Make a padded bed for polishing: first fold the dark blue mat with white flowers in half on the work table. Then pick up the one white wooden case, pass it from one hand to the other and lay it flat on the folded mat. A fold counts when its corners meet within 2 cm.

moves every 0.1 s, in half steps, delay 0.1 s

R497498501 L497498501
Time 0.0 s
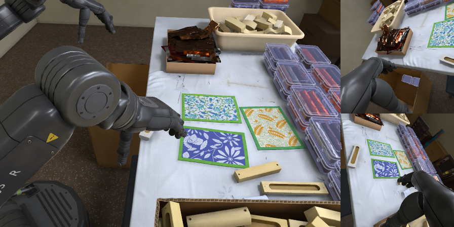C543 R496588322500600500571500571096t515488623i521606624m504606625r487607622l472604602e427574258 L446587433500600500430500429096t515512623i521394624m504394625r487393622l472396602e379576464

hold
R499498502500502500500
R503498503497506501500 L496498498
R508498508497510503500
R512498512495514502500
R515500515495518502500e515478517
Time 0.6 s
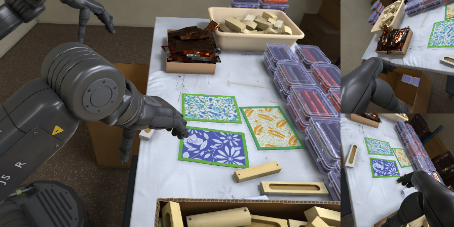C543 R498589323498600499574502567096t515488623i521606624m504606625r487607622l472604602e428572259 L446587433500600500430500429096t515512623i521394624m504394625r487393622l472396602e379576464

R521502517493522501500e519476521
R525504523493524501500e522472524
R528506527493526501500e526466530
R530508532493528501500e528466536
R534510538494530500500e534466542
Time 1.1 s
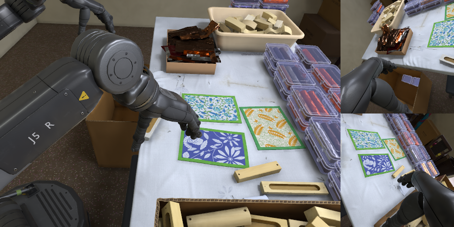C543 R505590329495600493586508550096t515488623i521606624m504606625r487607622l472604602e433564265 L446587433500600500430500429096t515512623i521394624m504394625r487393622l472396602e379576463

R537516546494530498500e537468546
R538520548495528496500e540470549
R539526553495528496500e545474553
R537530557496528494500e548478557
R537536563499526493500e551484560
